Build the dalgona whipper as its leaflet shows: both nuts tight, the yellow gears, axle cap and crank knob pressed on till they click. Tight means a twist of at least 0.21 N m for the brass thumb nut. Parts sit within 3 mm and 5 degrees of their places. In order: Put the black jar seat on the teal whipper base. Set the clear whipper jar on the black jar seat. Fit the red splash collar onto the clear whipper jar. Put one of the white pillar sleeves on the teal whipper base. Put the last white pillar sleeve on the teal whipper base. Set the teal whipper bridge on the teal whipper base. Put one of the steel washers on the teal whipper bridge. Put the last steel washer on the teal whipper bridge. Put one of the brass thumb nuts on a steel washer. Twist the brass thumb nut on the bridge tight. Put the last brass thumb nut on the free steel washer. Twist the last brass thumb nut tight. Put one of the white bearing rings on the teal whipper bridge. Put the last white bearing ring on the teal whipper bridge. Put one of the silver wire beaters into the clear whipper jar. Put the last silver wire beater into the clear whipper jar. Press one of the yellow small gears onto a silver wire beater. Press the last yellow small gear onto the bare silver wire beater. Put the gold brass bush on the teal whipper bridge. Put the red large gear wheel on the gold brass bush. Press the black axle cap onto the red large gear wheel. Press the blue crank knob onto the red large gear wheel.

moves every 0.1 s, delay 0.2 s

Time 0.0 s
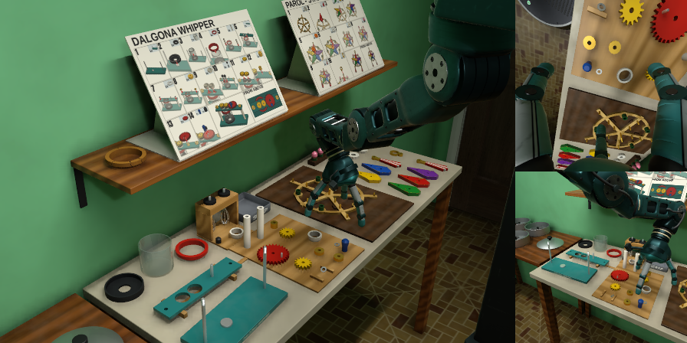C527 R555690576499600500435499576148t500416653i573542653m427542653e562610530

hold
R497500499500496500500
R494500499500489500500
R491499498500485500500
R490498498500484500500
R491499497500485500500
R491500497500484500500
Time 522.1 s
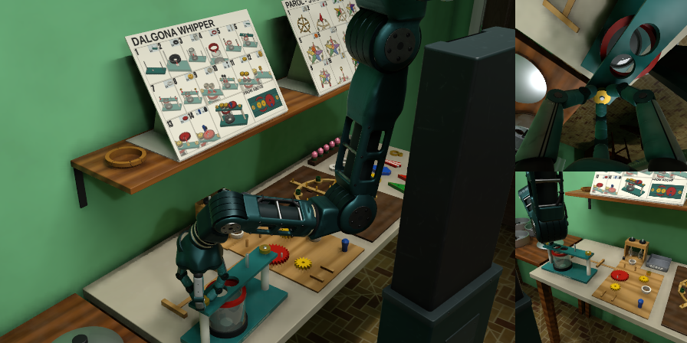C527 R471686478501600500587499450020t500484651i515509651m483510652e547639493

Ri472485480
hold
R500500500501501500500t500522488i471485480
R500500499501502500500i471485480
R500500500500503500500i471485480
R500500500500503500500i471485480
R500499500500503500500t500525485i468483476m536479472
R500499500500503500500t500522487i471485480m533481476
Ri471486480
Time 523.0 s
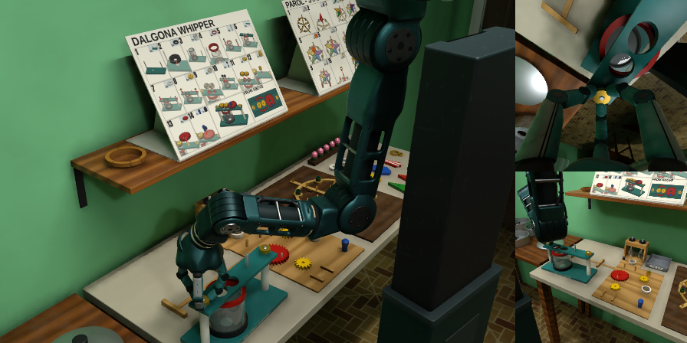C527 R471686478501600500584499446020t500484651i515509651m483510652e546639493

R500499501500502500500t500523486i469485478m534480474
R499499501500503500500t500526484i466483474m538479470
R499500501501503500500t500529481i463481469m541477465
R500500500501503500500t500530480i462480467m542476463
R500500500500503500500i462480467
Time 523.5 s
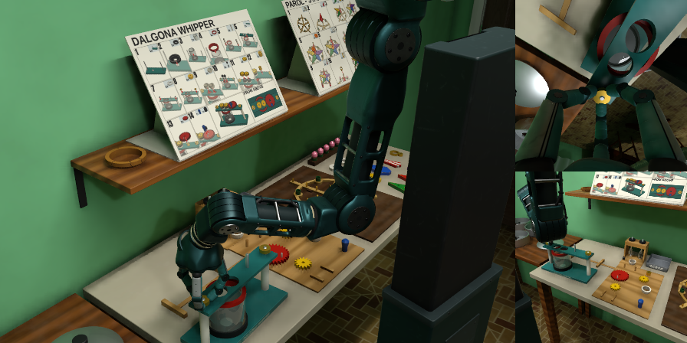C527 R471686478501600500582499443019t500484651i515509651m483510652e545639492

R500500500500503500500i462481467
R500500500500503500500i462481467
R500500500500503500500i462481467
R500499500500503500500i462481467
R500499500501503500500i462481467
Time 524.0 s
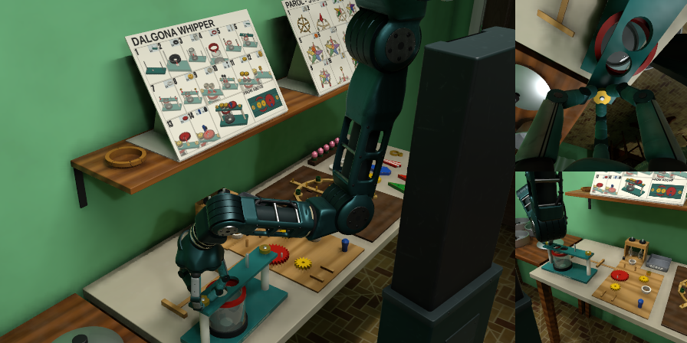C527 R471686478501600499579499438019t500484651i515509651m483510652e545639492

R500499500501502500500i462481467
R500499500500502500500i462481467
R500499500500503500500i462481467
R500499500500503500500t499529480i462481467
R500499500500503500500t499529480i462482467
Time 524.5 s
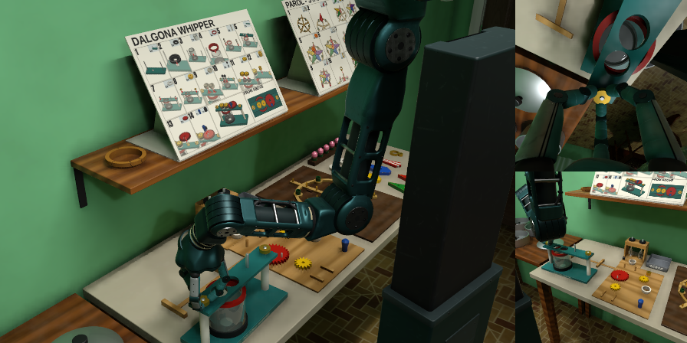C527 R471686478501600499576499435019t500484651i515509651m483510652e544639492

R500499500501503500500t499529480i461482467
R500499500501503500500t499529480i461482467
R500499500500503500500t499529481i461482468
R500499500500503500500t499529481i461482468m542477463
R500499500500503500500t499529481i461482468
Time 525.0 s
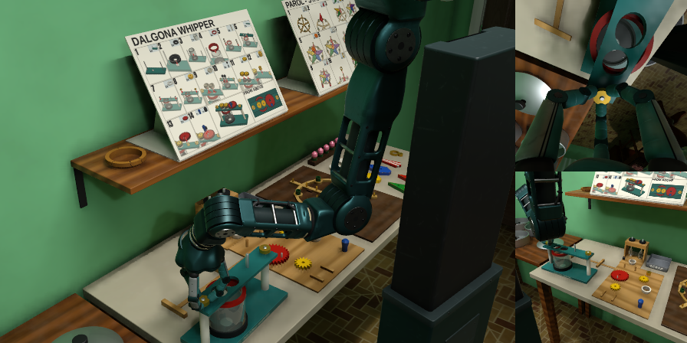C527 R471686478501600500572499431019t500484651i515509651m483510652e544639491

R500499499500503500500t499529481i461482468
Rt499529481i461482468
R500499499501502500500t499529481i461482468
R500499499501503500500t499529481i461482468
R500499499500503500500t499529481i461482468
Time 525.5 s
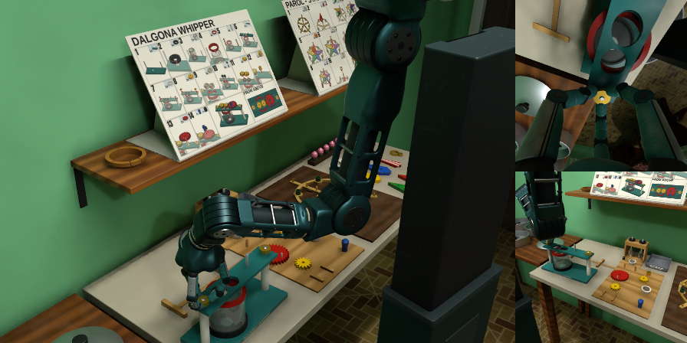C527 R471686478501600499569499428019t500484651i515509651m483510652e543639491

R500499499500503500500t499529481i461482468
R500499499500503500500t499529481i461482468
R500499499500503500500t499529481i461483468
R500499499500503500500t499529481i461483468m542476462
R500499499500503500500t499529481i461483468
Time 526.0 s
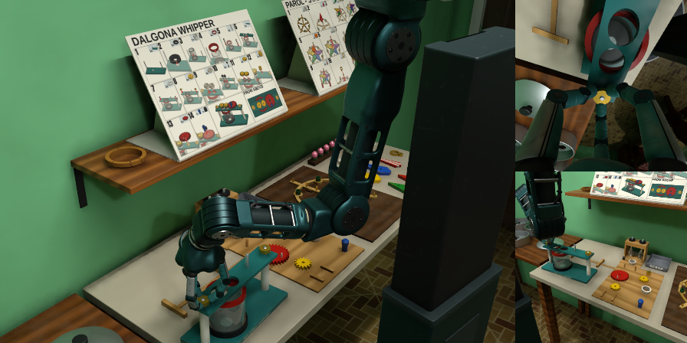C527 R471686478501600500565499424019t500484651i515509651m483510652e542638491

R499499500500503500500t499529481i461483468m542477463
R499499500500503500500t499529481i461483468
R499499500501503500500t499528482i461483468
R499499500501503500500t499528481i461483468
R499499500500503500500t499528481i461483468
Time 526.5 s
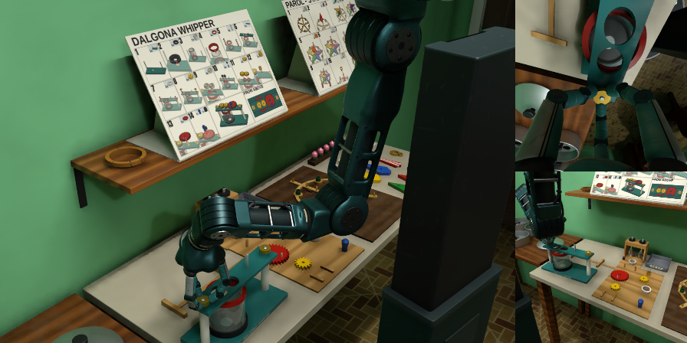C527 R471686478501600499561499421019t500484651i515509651m483510652e541638490

R499499500500503500500t499528481i461483468
Rt499528482i461483468m542476462
R499499500500502500500t499528482i461483468m542477462
R499499500500503500500t499528482i461483468
R499499500500504500500t499528482i461483468
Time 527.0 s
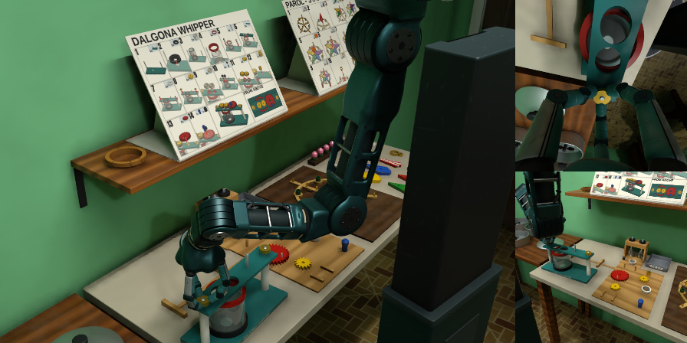C527 R471686478501600499558499418019t500484651i515509651m483510652e541638490

R499499500501503500500t499528482i461483468
R499499500501503500500t499528482i461483468
R499499499500503500500t499528482i461483468
R499499499500503500500t499528482i461484468m542477462
R499500499500503500500t499528482i461484468m542477462
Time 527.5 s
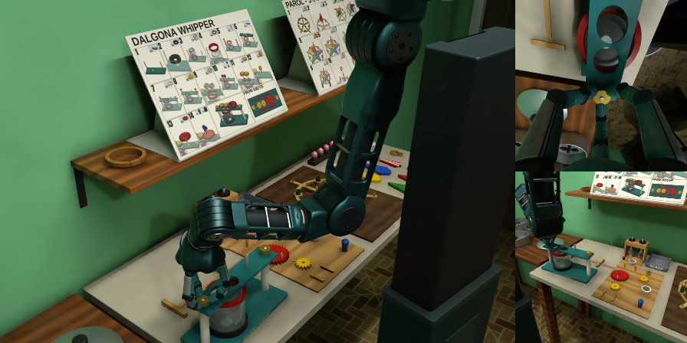C527 R471686478501600500553499415019t500484651i515509651m483510652e540638489

R499500499500503500500t499528482i461484468m542477462
R499499500500503500500t499528482i461484468m542477462
R498499500500503500500t499528482i461484468m542477462
R498499500500503500500t499528482i461484468m542477462
R498499500500503500500t499528482i461484468m542477462
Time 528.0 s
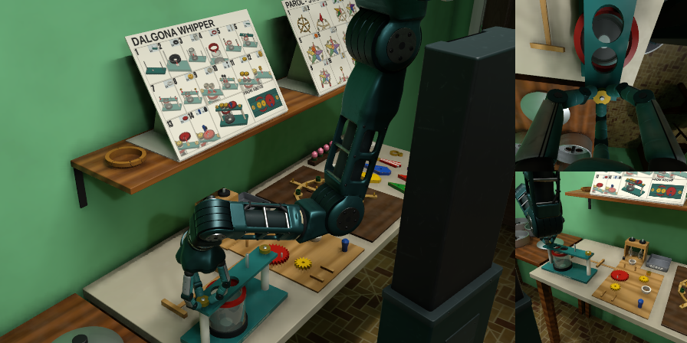C527 R471686478501600499549499413019t500484651i515509651m483510652e539638489

R498499499500503500500t499528482i461484468m542477462
R498499500501503500500t499527482i461484468m542477462
R498498500501503500500t499527482i461484468m542477462
R498498500500503501500t499527483i461484469m542477462
R498499500500503501500t499527483i461484469m542477462
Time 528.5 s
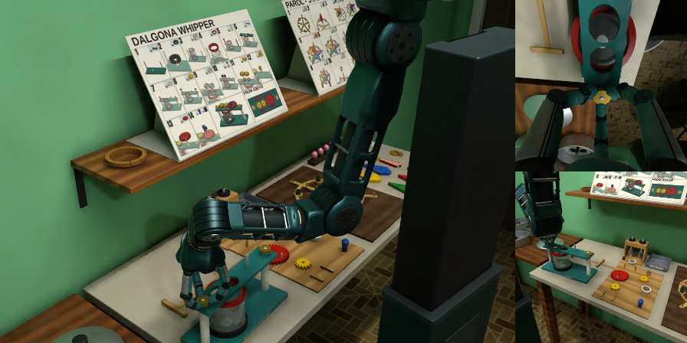C527 R471686478501600500544499410019t500484651i515509651m483510652e538638488

R498498499500503500500t499527483i461484469m542477462
R498498499500503500500t499527483i461484469m542477462
R498499499500503500500t499527483i461484469m542477462
R498499498500503500500t499527483i461484469m542477462
R498499499500503500500t499527483i461484469m542477462
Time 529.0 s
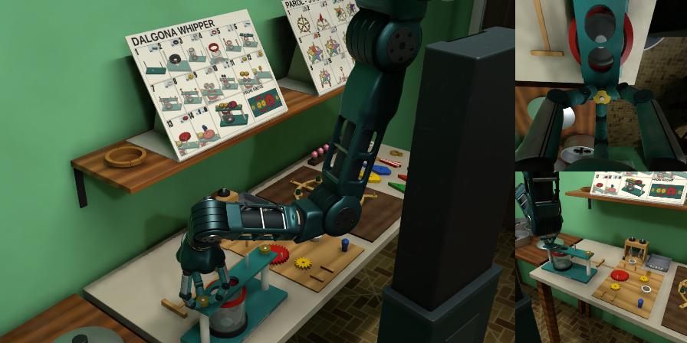C527 R471686478501600499540499408019t500484651i515509651m483510652e538637488

R498499499500503501500t499527483i461485469m542477461
R498499499500503501500t499527483i461485469m542477462
R498499499500503500500t499527483i461485469m542477462
R498499499500503500500t499527483i461485469m542477462
R498499499500503500500t499527483i461485469m542477462
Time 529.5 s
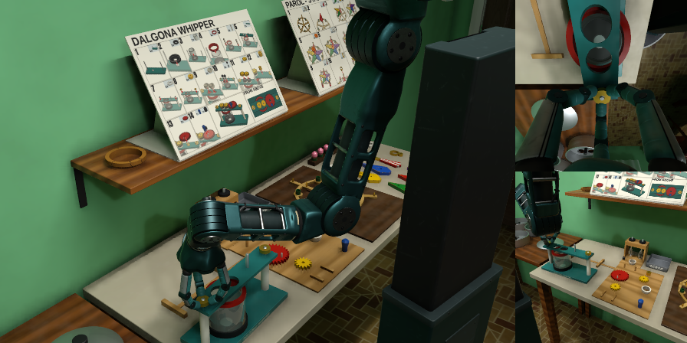C527 R472686478500600500535499406019t500484651i515509651m483510652e537637488

R498499499500503500500t499527483i461485469m542477462
R498499499500503500500t499527483i461485469m542477462
R498499500500504500500t499527483i461485469m542477462
Rt499527483i461485469m542477462
R498499500500503500500t499527483i461485469m542477462
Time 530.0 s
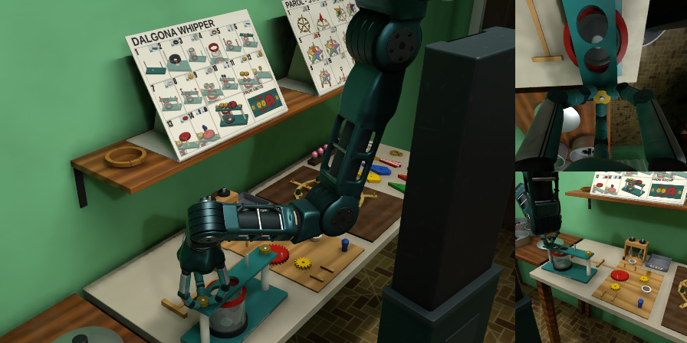C527 R472686478501600500531499405019t500484651i515509651m483510652e536637488

R499499500500503500500t499527483i461485469m542477462
Rt499527484i461485469m542477462
Rt499527484i461485469m542477462
Rt499527484i461485469m542477462
Rt499527483i461485469m542477462
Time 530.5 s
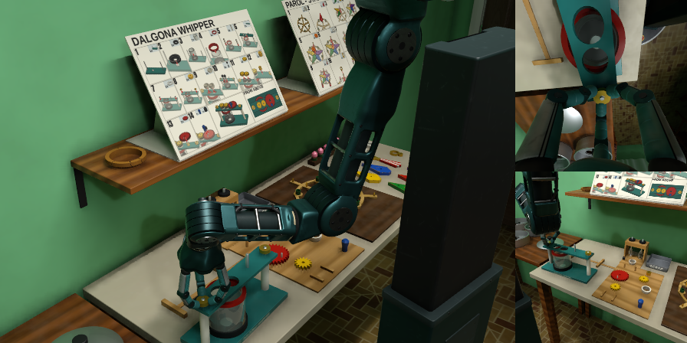C527 R472686478501600500527499404019t500484651i515509651m483510652e536637487

Rt499527483i461485469m542477462
Rt499527483i461485469
Rt499527483i461486469m542477461
Rt499527483i461486469m542477461
Rt498527483i461486469m542477461
Rt499521488i470486479m535481474
Rt500507497i488496495m513493494
Rt500499500i500500501m500500501
R499499500t500499500i501500500m499500500
Rt500499499i501500499m499501499
R499500500t500498500i501500499m499501499
Rt500494500i504502499m496502499
Rt500493501i505503500m496502500
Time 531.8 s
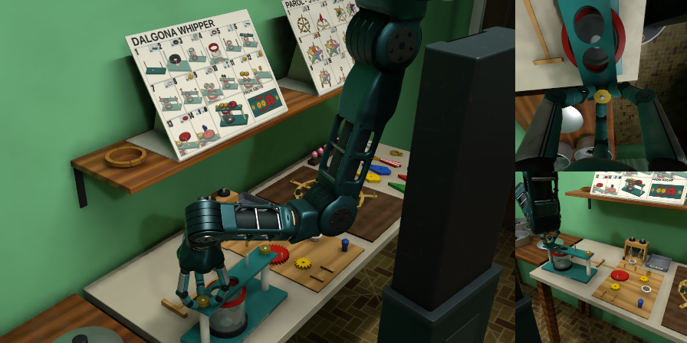C527 R471685478501600500527499404026t500481651i519511652m481511652e535637487

Ri505503500
Ri502501500
R501500500500499500500t500499500
R500500500500493500500t500499500i499500500
R500500501500487500500
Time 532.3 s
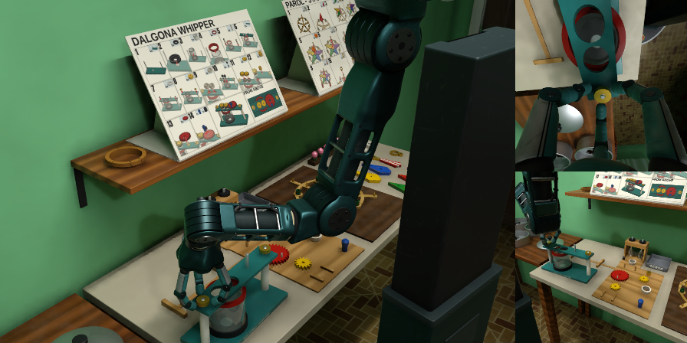C527 R471685477501600500527499404037t500474652i524514652m477513652e535637487

R500500501500483500500
R500500500500483501500
R500501500500483501500
R499501500500483500500
R499500501500483500500
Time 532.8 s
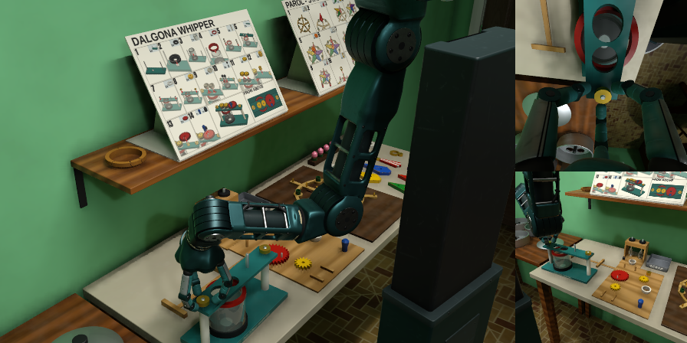C527 R471686478500600500554500416037t500473652i523513652m477513652e540638489

R500500501500483500500
R500500500500483500500
R500499500500483500500
R500499500499483500500
R499499500499484501500
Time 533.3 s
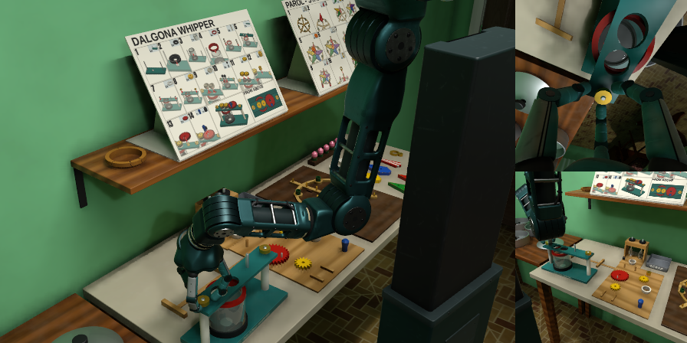C527 R471686478501600500578499437037t500473652i523513652m477513652e544639492

R500500500500490501500
hold
hold
hold
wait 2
R500501500
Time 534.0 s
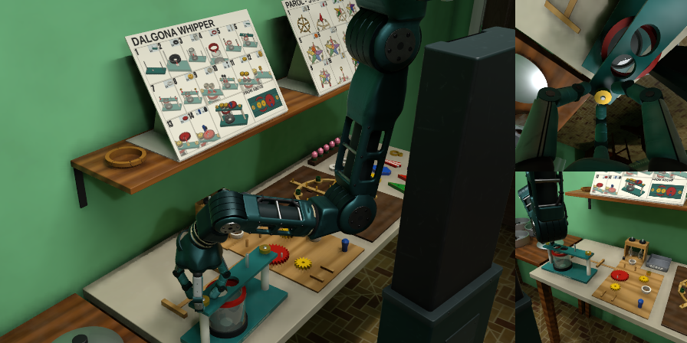C527 R470685478500600500586500450037t500473652i523513652m477513652e546639493

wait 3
R501500500
R502500499t500502500i499499500m502499500
Rt500505500i497498500m504498500
hold
Rt500505500i497498500m504498500
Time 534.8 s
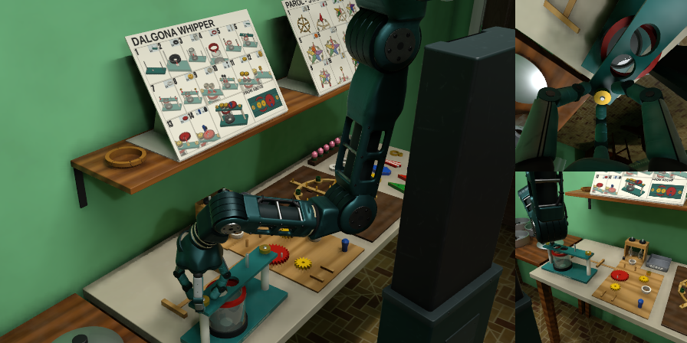C527 R471686477500600500586500450035t500475652i522513652m478513652e547639493

Rt500505500i497498500m504498500
Rt500504500i497498500m504498500
Rt500505500i497498501m500500499
Rt500499500i497498501m499500500
Rt500507497i492495496m511494495
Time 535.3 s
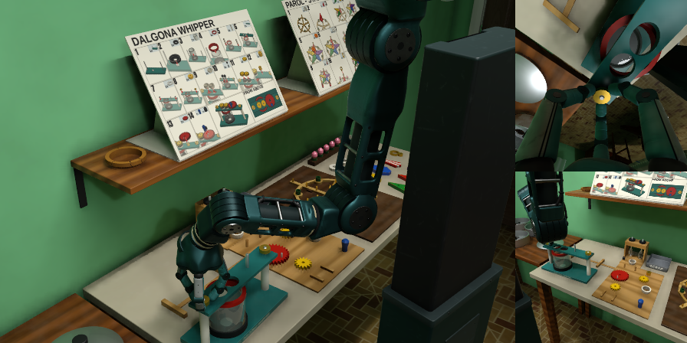C527 R471686477500600500586500450024t500482653i518510653m481511653e547639493

Rt500519489i477487484m527485484
Rt500525485i471483478m533481477
Rt500524486
Rt500523487i473485481
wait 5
R500498499
hold
Rt500524486i471484478m533480476
Rt500527483i467482474m536479471
Rt500530481i464481470m539477467
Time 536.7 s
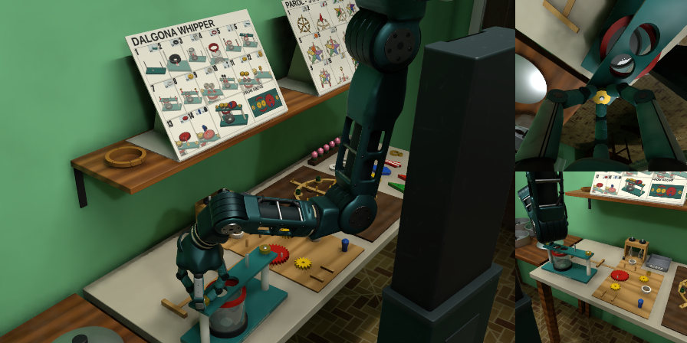C527 R471686478500600500586500450019t500484651i515509651m483510652e547639493

Rt500531479i463480467m541476464
R500498499500501500500i463480467
R500498499500502500500i463480467
R500498499500503500500i463480468
R500498499500503500500i463480468
R500498499500503500500i463480468
R500499498500503500500i463480468
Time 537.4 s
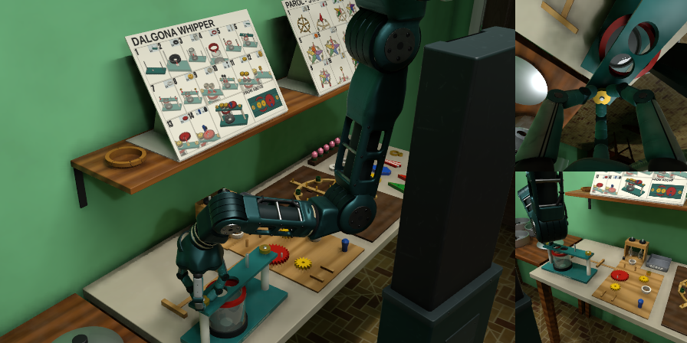C527 R471686478501600500585499447019t500484651i515509651m483510652e546639493

R500499498500503500500i463481468
R500498499500503500500i463481468
R500498499500503500500i463481468
R500498499501503500500t499530480i463481468
R499498499501503500500t499530480i463481468
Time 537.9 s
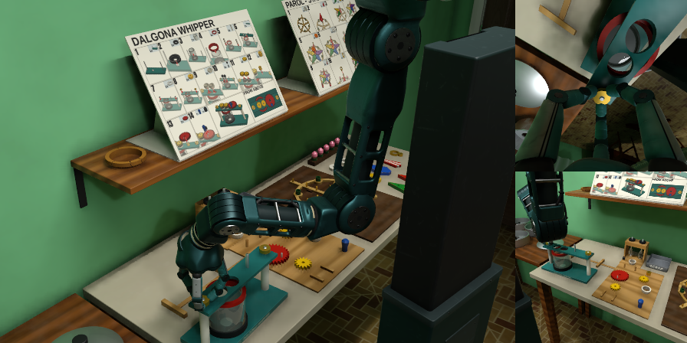C527 R471686478501600500582499443019t500484651i515509651m483510652e546639492

R499498499500503500500t499530480i463481468
R499498499500503500500t499530480i463481467
R499498499500503500500t499530480i463481467
R499498499500503500500t499530480i463481467
R500498499500504500500t499530480i463481468
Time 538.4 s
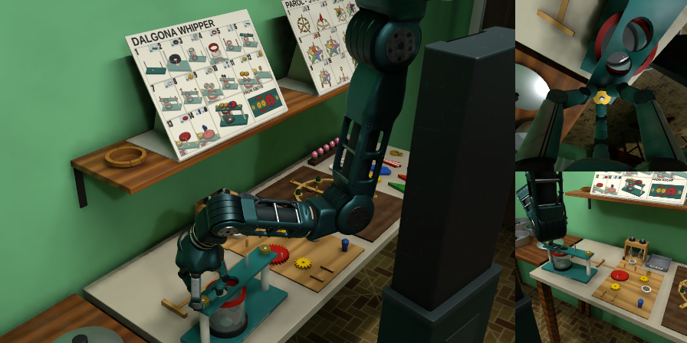C527 R471686478501600500579499439019t500484651i515509651m483510652e545639492

R500497499500504500500t499530480i463481468
R499498499500503500500t499530480i463481468
R499498499500503500500t499530480i463481468
R499497499500503501500t499530480i462481467
R499498499500503501500t499530480i462481467
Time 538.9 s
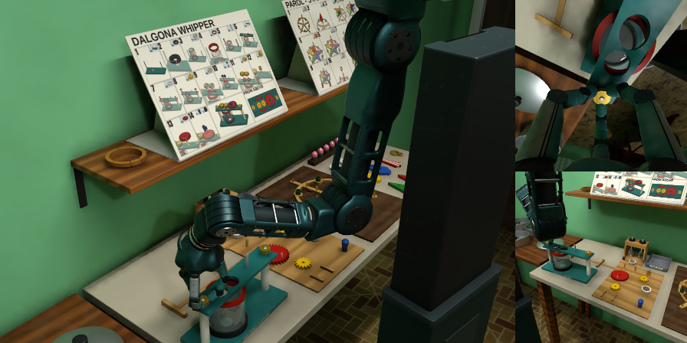C527 R471686478501600500576499435019t500484651i515509651m483510652e544639492

R499498499500504500500t499530480i462482467
R499498499500504500500t499530480i462482467
R499498499500503500500t499530480i462482468m541476464
R499497499501503500500t499530480i462482467
R499497500501503500500t499530480i462482467m541476463
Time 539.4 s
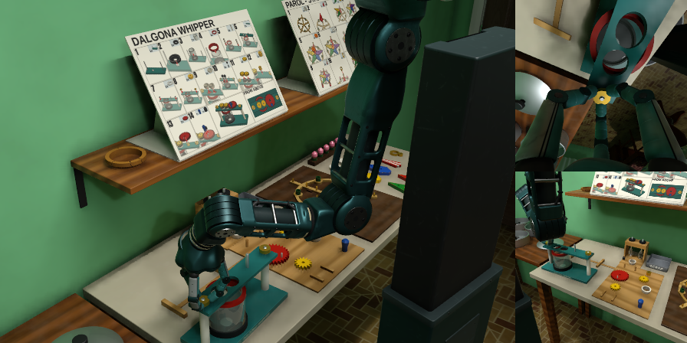C527 R471686478501600499573499431019t500484651i515509651m483510652e544639491

R499498499500503500500t499530480i462482467m541476463
R500498499500504500500t499530480i462482467m540476464
R500498499500504501500t499530480i462482467m541476463
R500497499500503500500t499530481i462482468
R500497499500503500500t499530481i462482468m541476464
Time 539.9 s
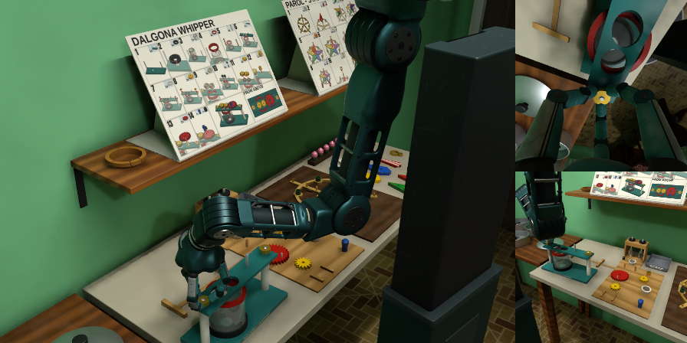C527 R471686478501600500569499428019t500484651i515509651m483510652e543639491

R500498499500503500500t499530480i462482468m541476463
R500498499500504500500t499530480i462482467m541476463
R500498499500504500500t499530481i462482468m541476464
R500498499500503500500t499530481i462482468m540476464
R500498499500503500500t499530481i462482468m541476464
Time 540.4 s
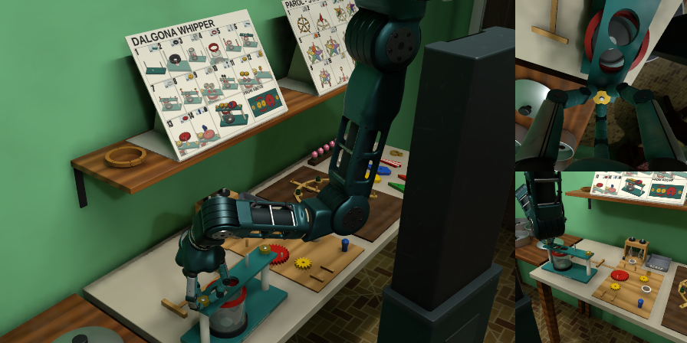C527 R471686478501600499565499424019t500484651i515509651m483510652e542639491

R499498499500503500500t499530480i462482468m541475463
R499498499500503500500t499529481i462482468m541476464
R499498499500504500500t499529481i462482468m541476464
R499497499501504500500t499529481i462483468
R499497499501503500500t499529481i462483468m541475463
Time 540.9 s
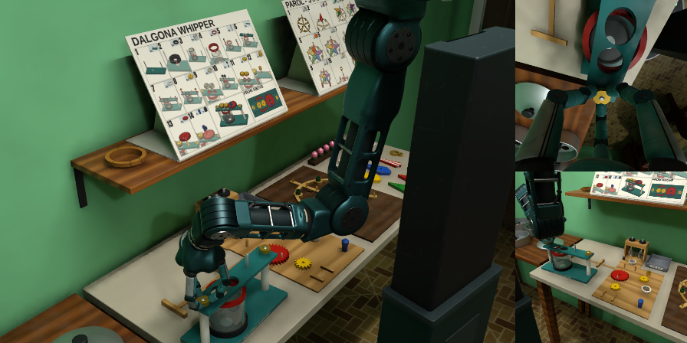C527 R471686478501600499562499421019t500484651i515509651m483510652e542638490

R498498499500503500500t499529481i462483468m541475463
R498498499500504500500t499529481i462483468m541475463
R498498499500504501500t499529481i462483468m541475463
R498498499500503501500t499529481i462483468m541476464
R498498498500503500500t499529481i462483468
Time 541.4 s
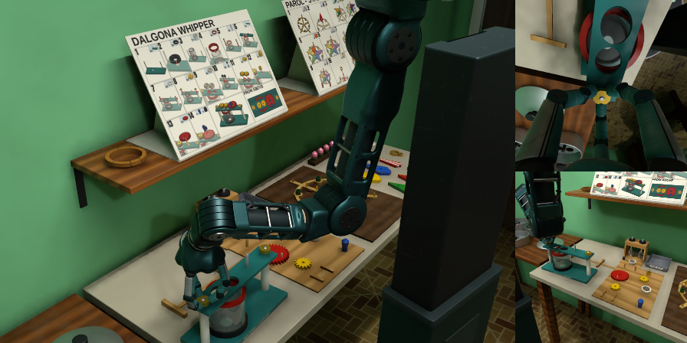C527 R471686478501600500558499418019t500484651i515509651m483510652e541638490

R498498498500504500500t499529481i462483468m541475463
R498498499500504500500t499529481i462483468m541475462
R498498499500504500500t499529481i462483468m541475463
R498498499500504500500t499529481i462483468m540476464
R498498499500503501500t499529481i462483468m540476464
